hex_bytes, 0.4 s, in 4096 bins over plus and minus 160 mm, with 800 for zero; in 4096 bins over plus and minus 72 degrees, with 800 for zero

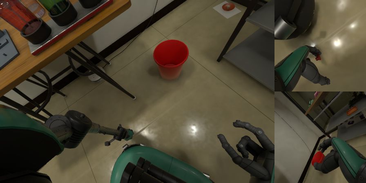R 165 387 27, -55 13 82, 83 0 56, 42, tips 14 19 124, 24 75 125, 6 75 125, -10 40 66, -21 39 60. L -312 897 90, -40 73 56, -41 -69 60, 87, tips 16 4 124, 24 -97 126, 6 -98 125, -10 -40 66, -21 -39 59. Base. Head 27 39. Camera 962, -21 89 39, 97 23 0

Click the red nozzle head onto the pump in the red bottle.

80080080080080080091080080080080080080080080080080080080080080080080D8137EA8008008005FE7FE78B8067F78498047FC845808800800800800800800800800800800800
